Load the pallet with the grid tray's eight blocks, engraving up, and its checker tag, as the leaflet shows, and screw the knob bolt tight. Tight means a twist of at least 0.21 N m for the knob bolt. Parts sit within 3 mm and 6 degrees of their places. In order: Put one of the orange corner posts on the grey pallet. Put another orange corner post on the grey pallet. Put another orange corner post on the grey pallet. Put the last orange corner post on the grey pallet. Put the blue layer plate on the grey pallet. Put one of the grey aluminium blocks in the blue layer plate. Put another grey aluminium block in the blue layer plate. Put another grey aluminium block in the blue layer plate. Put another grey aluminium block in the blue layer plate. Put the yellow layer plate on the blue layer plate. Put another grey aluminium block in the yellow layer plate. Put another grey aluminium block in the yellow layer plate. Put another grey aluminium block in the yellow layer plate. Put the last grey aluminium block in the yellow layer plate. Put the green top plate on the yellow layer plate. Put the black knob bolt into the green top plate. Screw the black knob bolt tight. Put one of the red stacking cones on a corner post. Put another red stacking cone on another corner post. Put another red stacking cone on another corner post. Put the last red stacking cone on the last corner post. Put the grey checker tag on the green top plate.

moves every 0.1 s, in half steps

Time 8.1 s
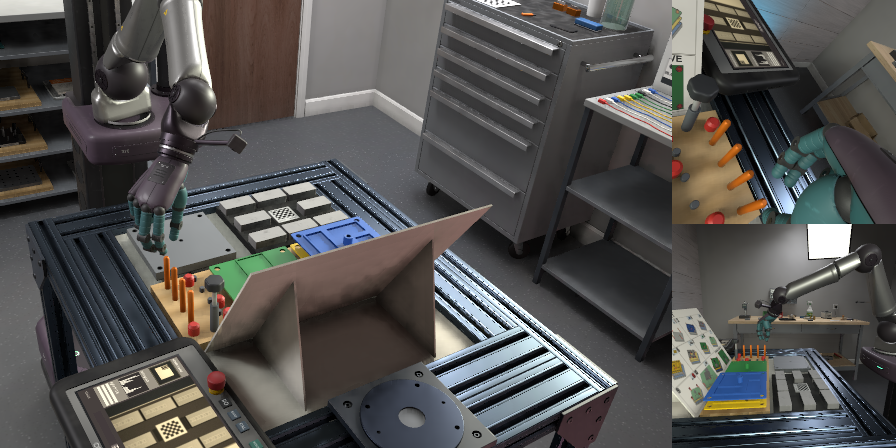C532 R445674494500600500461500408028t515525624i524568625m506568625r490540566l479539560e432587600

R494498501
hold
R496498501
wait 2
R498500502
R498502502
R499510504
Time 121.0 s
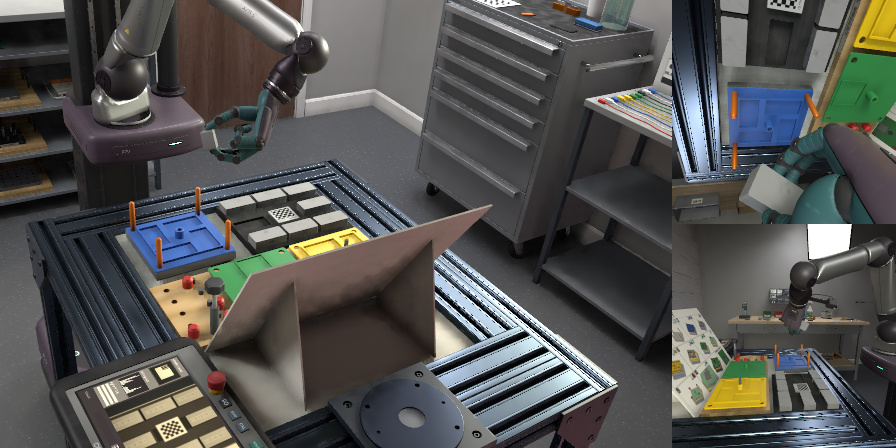C532 R458650547405526482530588465028t515524624i524567626m507568625r490543556l478542551e430582609

hold
hold
hold
R496500499502498498500
R492500499505496495500t504527492i497483494
R488504496508492487500
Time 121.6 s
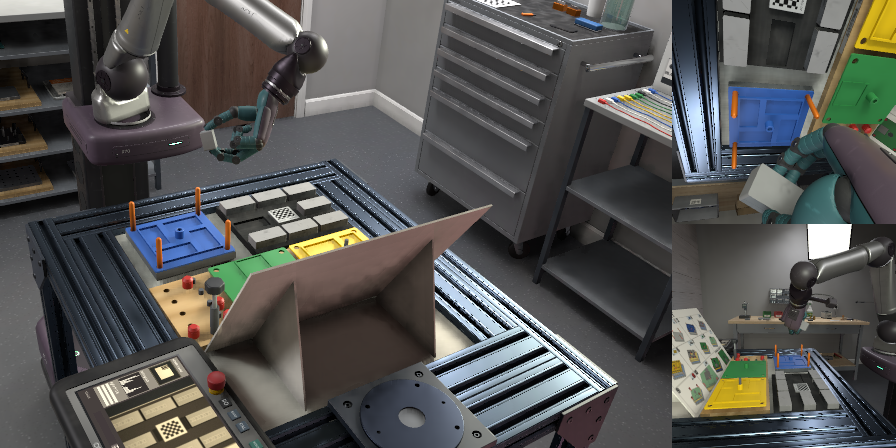C532 R458650547405527481532589466028t515524624i523567625m507567625r490543556l478542551e429582609

R483506494513490480500
R477510491516486474500
R471512488520484471500
R469514488521480469500
R469514488523480467500
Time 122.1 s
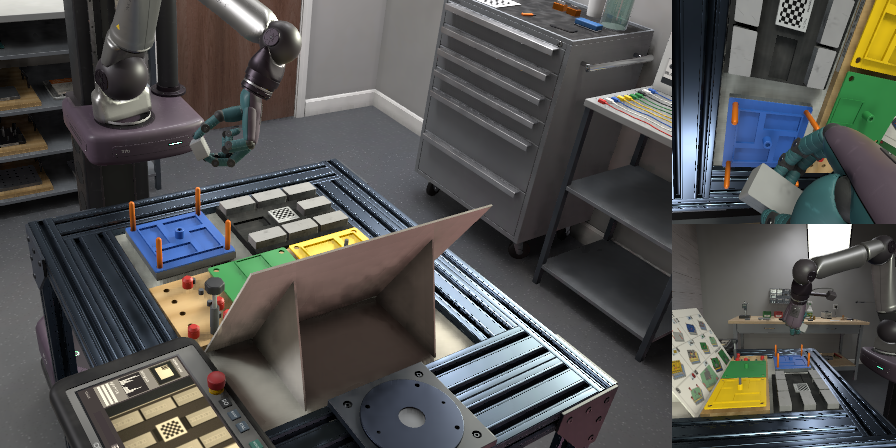C532 R454654544414546476550584482028t516524624i523567625m506567625r490543556l478542551e420578610

R469512488523480467500
R467512487523482467500
R467514487523482467500
R465514487523480465500
R466516485523480465500t502528491m499489496
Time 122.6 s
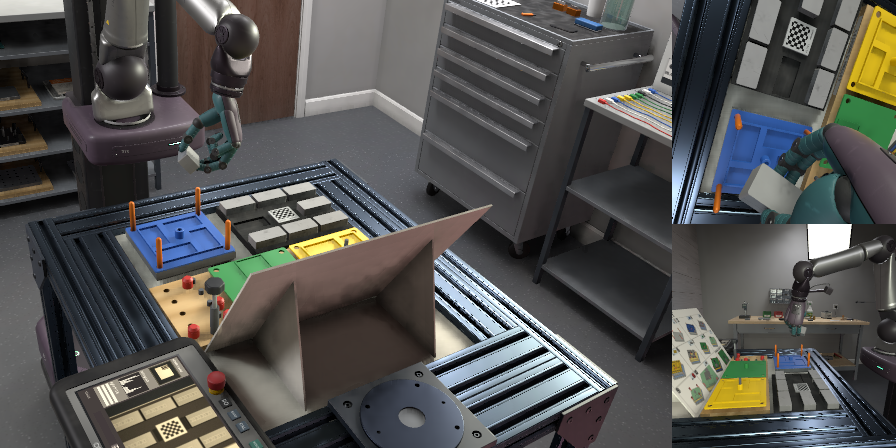C532 R449658541431568475569572503028t516524624i522567625m506567625r490543556l478542551e410575612

R466516485523480465500
R468516485521482467500
R466516485521482467500
R466516483521482467500
R464516483523480467500
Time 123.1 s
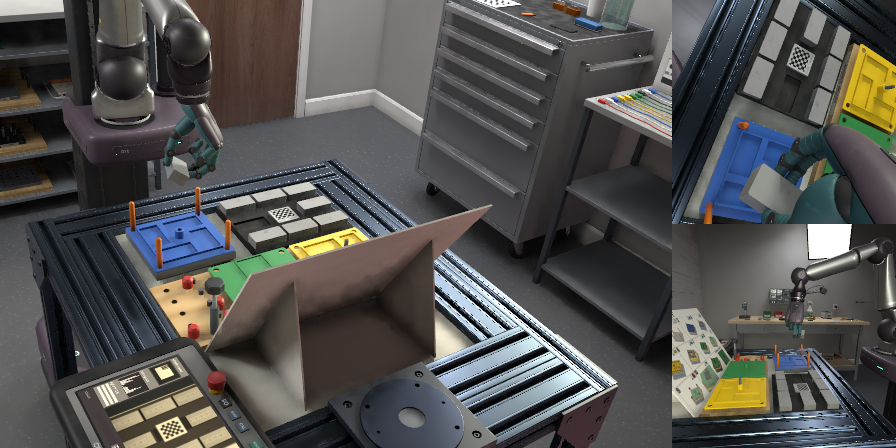C532 R444662539450584478581554521028t516524624i522567625m506567625r490543556l478542551e403574611

R466516483523480467500
R466518483523480467500
R468518483523482467500
R468520483523482465500t501527491
R468518483521482465500
